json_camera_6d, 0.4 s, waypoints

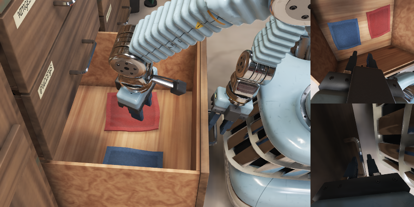R 168 63 983, -29 65 70, 95 26 15, 30. L -32 11 832, 4 46 89, 44 -81 40, 32. Camera 993, -1 -70 -71
{"right": {"position": [0.168, 0.063, 0.983], "rotation": [0.088, -0.709, 0.700, 0.953, 0.264, 0.146], "gripper": 0.030}, "left": {"position": [-0.032, 0.011, 0.832], "rotation": [-0.899, -0.370, 0.232, 0.435, -0.807, 0.400], "gripper": 0.032}}

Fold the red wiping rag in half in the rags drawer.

{"right": {"position": [0.175, -0.008, 0.954], "rotation": [0.092, -0.710, 0.698, 0.982, 0.181, 0.055], "gripper": 0.030}, "left": {"position": [-0.021, 0.008, 0.925], "rotation": [-0.687, -0.590, 0.424, 0.726, -0.586, 0.360], "gripper": 0.032}}
